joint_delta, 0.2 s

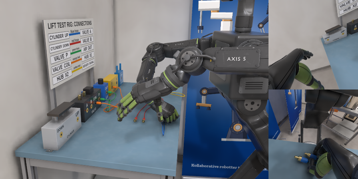R joints 82 21 -114 93 -57 82 99, 289 -100 -4, -19 -38 -91, -89 47 0, 9, tips 19 30 105, 18 64 108, 6 43 74, -10 40 66, -21 39 59. L joints 15 101 -15 125 78 -41 45, 434 342 204, 13 -21 -97, -99 0 -14, 96, tips 15 12 123, 21 -106 124, 4 -106 125, -13 -107 122, -28 -104 102. Torso joints 447. Base. Camera 449 1017 487, 1 -96 -29, -100 -1 0

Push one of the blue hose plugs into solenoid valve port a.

R494500497496498497495501t497499503i500498500m500500500r500500500l500500500 L499499503500500498500500 B500500500
